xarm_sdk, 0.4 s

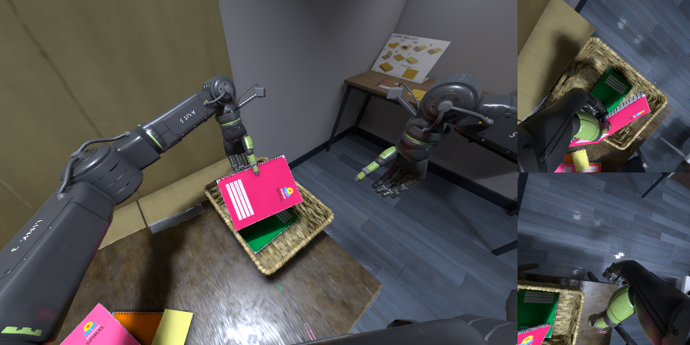R 368 -336 1003, -5 59 -80, 7 -80 -59, 80, tips 15 0 124, 21 94 125, 4 94 126, -12 95 122, -27 94 107. L 465 -56 985, -81 -32 -50, -53 -1 85, 4, tips 14 -40 124, 20 -57 126, 4 -61 122, -13 -56 121, -27 -58 109. Base. Head -8 46. Camera 102 -15 1356, 69 -9 -72, -14 -99 0
right.set_servo_cartesian([367.5, -336.0, 1002.5, -143.6, 0.1, 4.9])
right.set_gripper_position(707)
right.move_thumb(14.6, -0.5, 124.3)
right.move_index(21.1, 94.5, 124.8)
right.move_middle(4.4, 94.3, 125.6)
right.move_ring(-12.4, 94.6, 121.8)
right.move_little(-27.4, 94.4, 107.3)
left.set_servo_cartesian([465.4, -56.1, 984.9, 120.5, -9.2, -73.9])
left.set_gripper_position(35)
left.move_thumb(14.4, -39.7, 123.7)
left.move_index(20.5, -56.7, 125.8)
left.move_middle(3.9, -60.6, 122.2)
left.move_ring(-12.6, -56.5, 121.4)
left.move_little(-26.8, -57.8, 108.9)
base.move(0.0, 0.0, 0.0)
head.move(-8.0, 45.9)

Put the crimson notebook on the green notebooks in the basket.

right.set_servo_cartesian([367.7, -335.1, 1002.9, -143.6, 0.1, 5.0])
right.set_gripper_position(703)
right.move_thumb(14.6, -0.4, 124.3)
right.move_index(21.2, 93.7, 124.6)
right.move_middle(3.8, 94.4, 125.1)
right.move_ring(-12.4, 93.8, 122.0)
right.move_little(-28.0, 95.5, 107.1)
left.set_servo_cartesian([473.7, -64.5, 941.5, 117.2, -4.1, -64.0])
left.set_gripper_position(0)
left.move_thumb(19.7, -65.4, 111.7)
left.move_index(19.6, -35.9, 116.6)
left.move_ring(-11.8, -53.1, 119.8)
left.move_little(-26.5, -57.6, 108.6)
base.move(0.0, 0.1, 0.0)
head.move(-7.8, 45.9)
